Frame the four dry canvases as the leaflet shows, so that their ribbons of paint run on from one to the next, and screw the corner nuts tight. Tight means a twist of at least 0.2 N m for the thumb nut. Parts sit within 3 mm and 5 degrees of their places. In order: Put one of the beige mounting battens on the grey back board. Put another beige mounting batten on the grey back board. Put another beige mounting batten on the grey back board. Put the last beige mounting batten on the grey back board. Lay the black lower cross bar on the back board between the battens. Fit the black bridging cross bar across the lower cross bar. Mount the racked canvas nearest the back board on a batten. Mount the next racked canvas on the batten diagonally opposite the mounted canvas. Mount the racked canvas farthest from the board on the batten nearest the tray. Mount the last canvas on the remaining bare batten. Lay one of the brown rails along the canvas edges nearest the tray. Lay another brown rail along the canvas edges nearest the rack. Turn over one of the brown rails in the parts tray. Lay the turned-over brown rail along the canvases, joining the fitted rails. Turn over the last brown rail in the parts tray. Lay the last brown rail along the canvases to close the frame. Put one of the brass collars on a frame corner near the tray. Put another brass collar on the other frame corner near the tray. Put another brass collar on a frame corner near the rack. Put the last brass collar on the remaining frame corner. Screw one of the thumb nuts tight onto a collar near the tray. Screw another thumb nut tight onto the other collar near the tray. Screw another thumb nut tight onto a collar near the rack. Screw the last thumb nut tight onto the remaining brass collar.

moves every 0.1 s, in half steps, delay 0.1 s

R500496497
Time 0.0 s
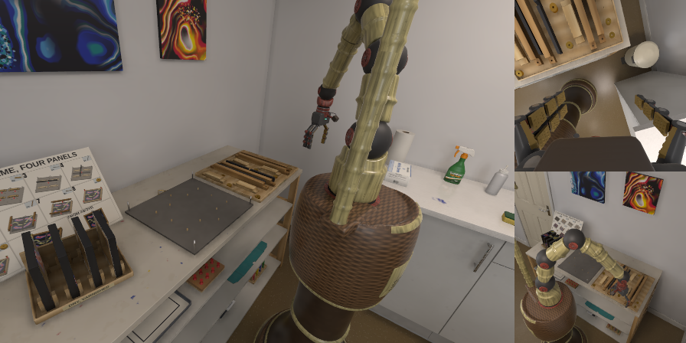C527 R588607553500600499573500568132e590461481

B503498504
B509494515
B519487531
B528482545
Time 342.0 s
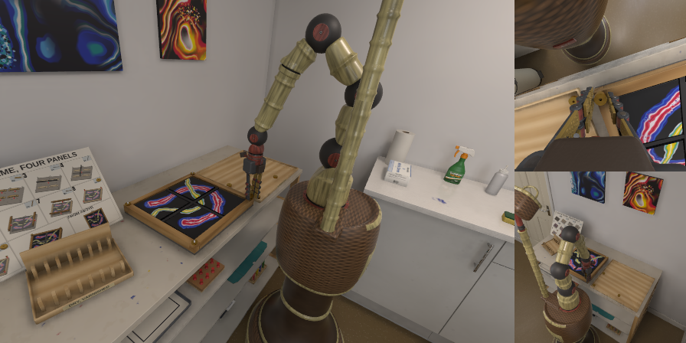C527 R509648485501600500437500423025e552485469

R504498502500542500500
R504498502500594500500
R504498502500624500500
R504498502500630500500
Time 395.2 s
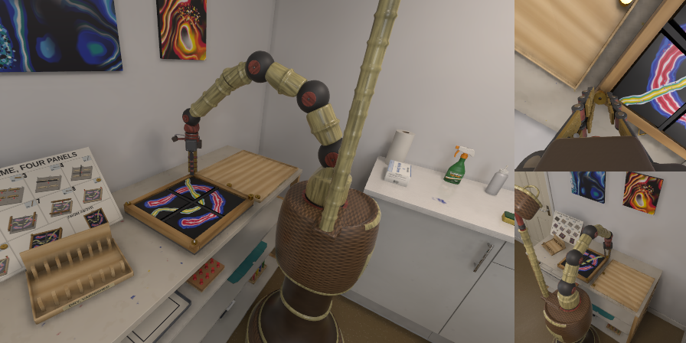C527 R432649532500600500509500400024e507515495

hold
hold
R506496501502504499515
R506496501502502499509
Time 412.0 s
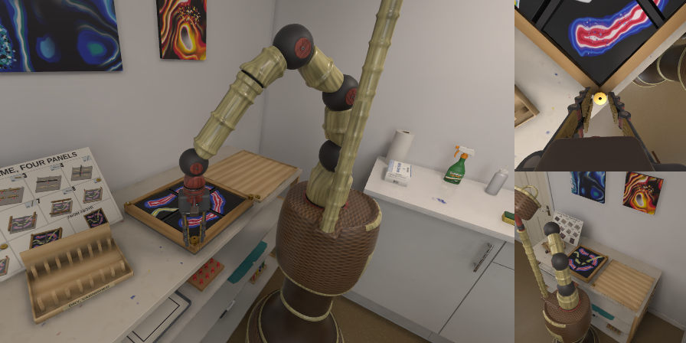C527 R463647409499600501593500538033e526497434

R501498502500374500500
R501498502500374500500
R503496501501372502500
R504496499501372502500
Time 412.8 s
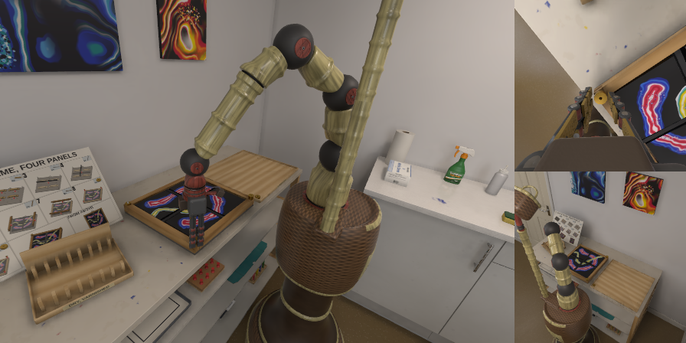C527 R463648409500600499437501578033e525497434

R503496501501372502500
R503496501501374502500
R504496499501374502500
R503498501501374502500
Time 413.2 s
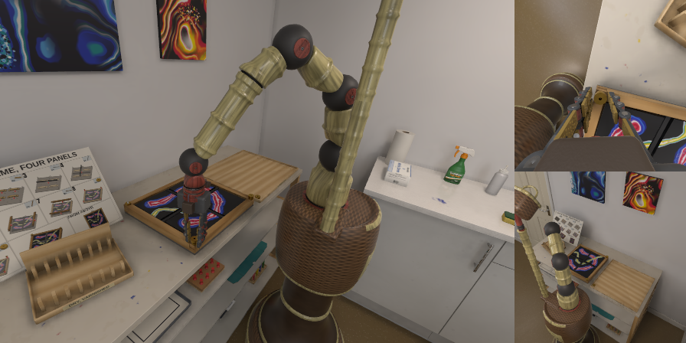C527 R463648409500600499400500502033e525497434

R503498501501372502500
R503498501501372502500
R503496501500374500500
R504496502502374499480
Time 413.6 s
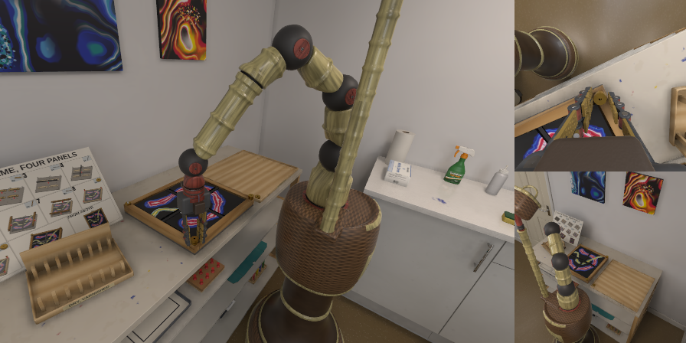C527 R463648409501600500435500424033e525498434

R503496501501374502500
R503498501501380502500
R503498501500422500500
R503496501500476500500
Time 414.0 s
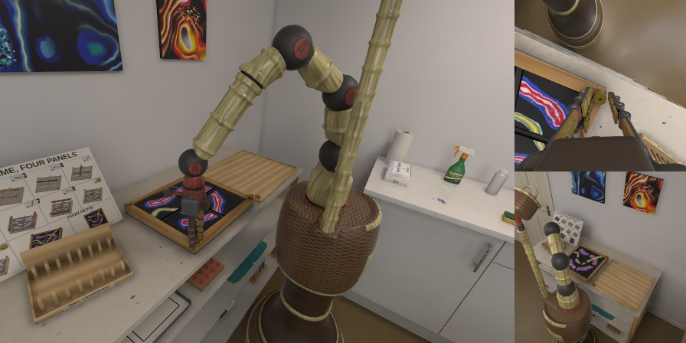C527 R463648409501600501502501400033e525498434

R503496501500544500500
R504496502500594500500
R503496501500620500500
R503496501498626501500
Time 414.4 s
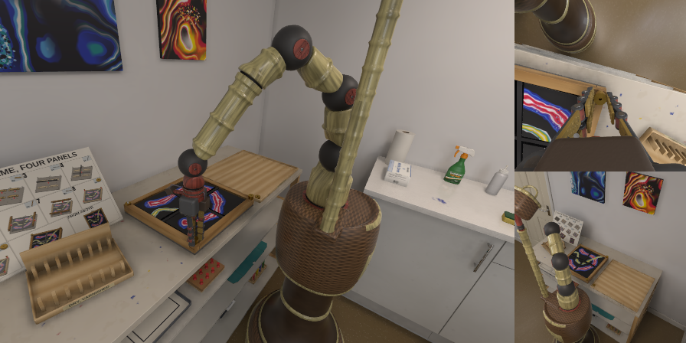C527 R463648409501600500466501406024e525498434

R503496501498628501500
R503496501497628499500
R503496501497628499500
R503496501498626501500
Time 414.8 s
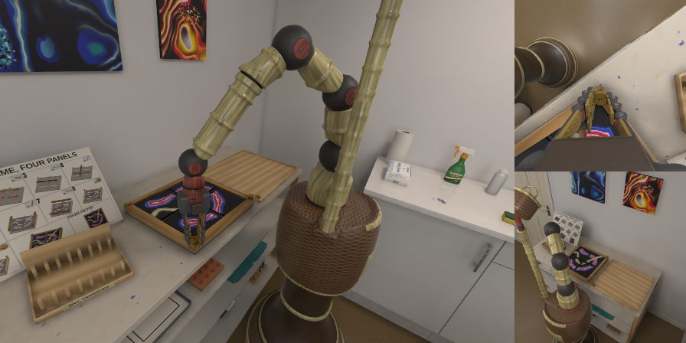C527 R463648409501600500406500466024e525498434

R503496501500626500500
R503496501500626500500
R503496501498628501500
R503496501498628501500
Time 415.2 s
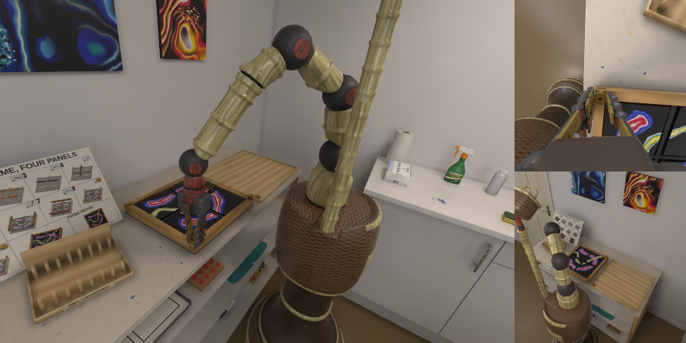C527 R463648409500600500419500559024e525497434

R503496501497628499500
R503496501497626499500
R503496501498626501500
R503496501498628501500
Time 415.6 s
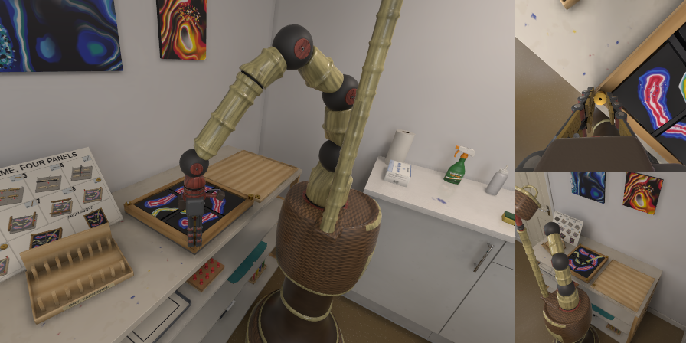C527 R463648409499600500483500599024e525497434

R503496501497628499500
R503496501497628499500
R503496501498626501500
R503496501498626501500
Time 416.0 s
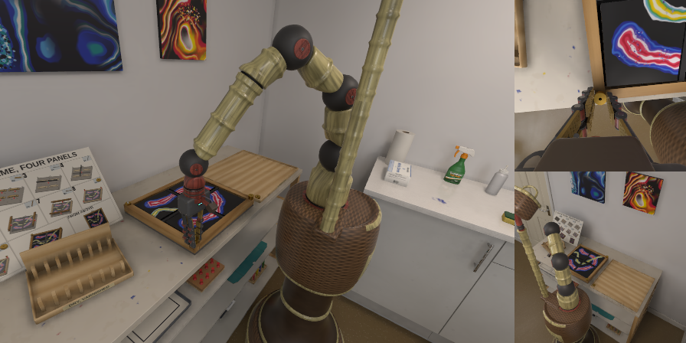C527 R463648409500600501565500576024e525498434

R503496501498626501500
R503496501498628501500
R503496501498628501500
R503496501498628501514
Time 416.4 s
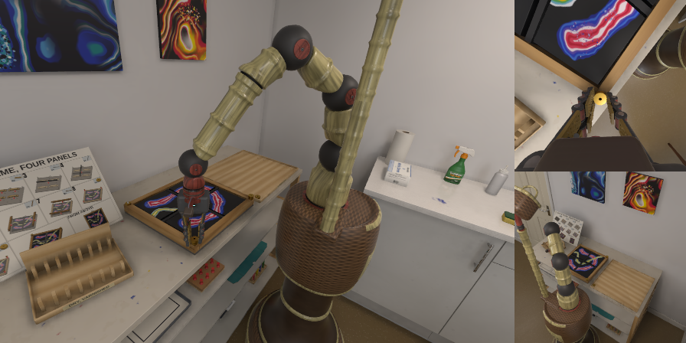C527 R463648409500600501600500498024e525498434

R503496501498626501509
R503496501498618501500
R503496501498578501500
R504498502500534500500
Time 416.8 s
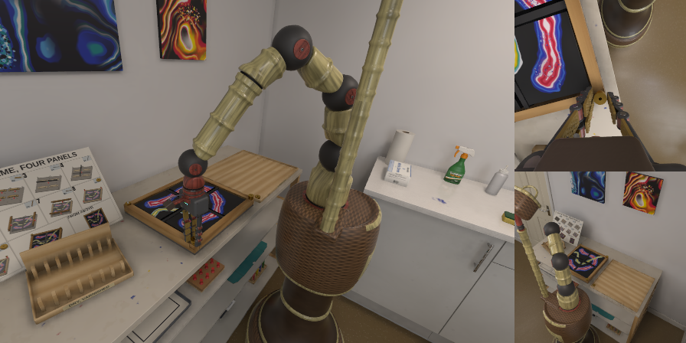C527 R463648409500600501566500425032e525498434

hold
R503496501
hold
hold
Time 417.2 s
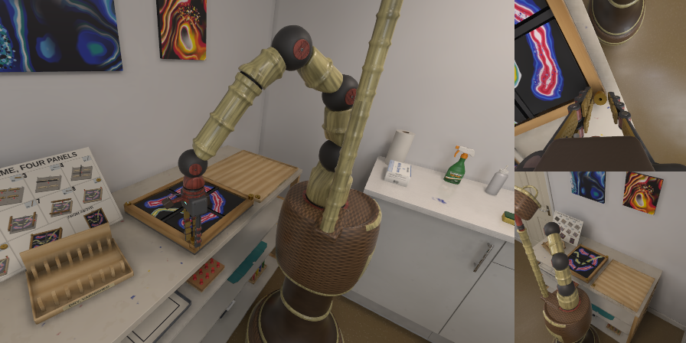C527 R463648409501600501561500421033e525498434

hold
R503498501500452500500
R503498501500402500500
R503496501501374502500
R503496501501374502500
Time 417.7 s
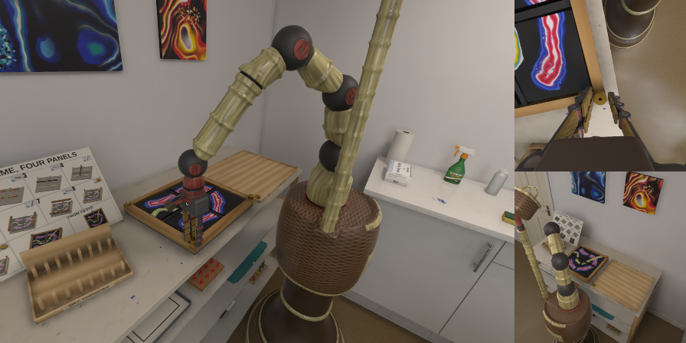C527 R463648409500600501588500453033e525498434

R503496501500374500500
R503496501500372500500
R501496502500372500500
R503496501500374500500
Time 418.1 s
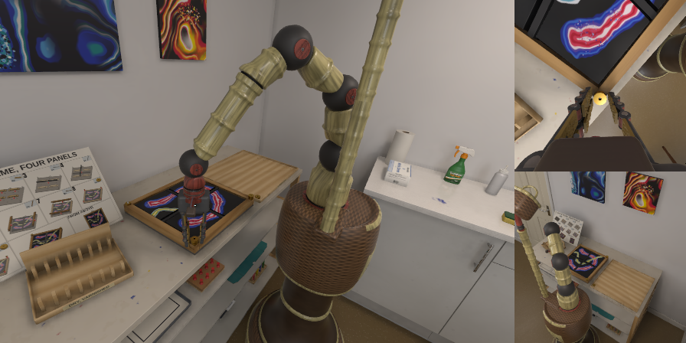C527 R463648409500600500593500538033e525498434

R503496501500374500500
R503496501501374502500
R503496501501372502500
R503496501500372500500
